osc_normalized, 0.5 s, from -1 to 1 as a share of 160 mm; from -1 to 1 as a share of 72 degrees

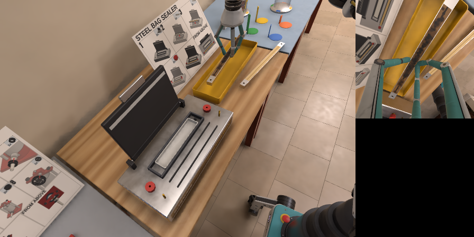R 551 -443 953, 0 0 -100, -100 8 0, 15, tips 0 -20 198, 4 11 195, -2 11 195. Base. Camera 322 304 1532, 38 -48 -79, -87 -47 -13

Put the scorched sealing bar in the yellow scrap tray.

[-0.007, -0.003, -0.298, 0.000, 0.000, 0.000, 0.40, 0.000, 0.000, 0.000, 0.000, 0.000, 0.000, 0.000, 0.000, 0.000, 0.000, 0.000, 0.000]
